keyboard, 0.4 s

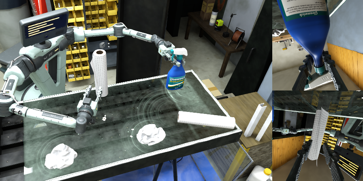R -175 861 955, 12 5 99, -99 0 12, 40. L 275 814 1148, 48 5 -88, 88 0 48, 28. Camera 1903, 3 67 74, 100 -4 0

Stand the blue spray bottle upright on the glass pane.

L> s1 x28
